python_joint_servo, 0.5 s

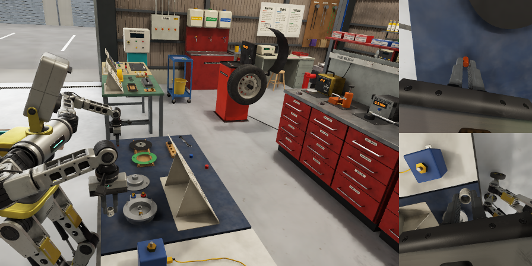R joints 122 57 -103 86 -74 105 -81, 454 -343 263, 0 0 -100, -94 -35 0, 20. L joints 77 121 -97 105 92 -71 4, 174 583 28, 0 0 -100, 34 -94 0, 12. Torso joints 398. Base. Camera 741 -1073 886, -2 91 -41, 100 5 6
right.servo_j([2.130, 0.998, -1.803, 1.507, -1.287, 1.831, -1.415])
right.gripper.move(0.020)
left.servo_j([1.339, 2.105, -1.687, 1.836, 1.603, -1.237, 0.071])
left.gripper.move(0.012)
torso.move(0.398)
base.move(0.000, 0.000, 0.000)

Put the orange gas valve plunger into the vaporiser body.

right.servo_j([2.128, 1.000, -1.803, 1.510, -1.289, 1.828, -1.415])
right.gripper.move(0.018)
left.servo_j([1.372, 2.120, -1.659, 1.847, 1.600, -1.297, 0.070])
left.gripper.move(0.008)
torso.move(0.400)
